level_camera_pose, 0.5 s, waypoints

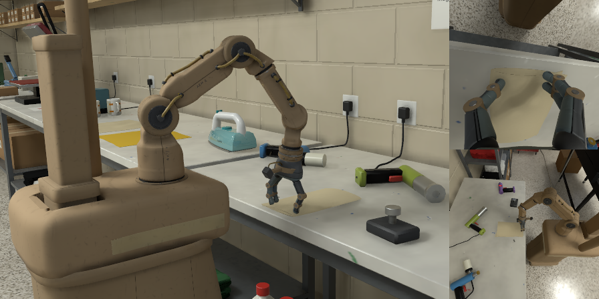R 137 424 1344, -10 99 14, -70 -17 69, 57, tips 0 -37 122, 10 34 123, -10 35 123. Camera 445, -1 20 98, 100 4 0
R534606586490599514430483569057t500500500i500500500m500500500

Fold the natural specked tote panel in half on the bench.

R536607587502599511449492585056t500501500i500501499
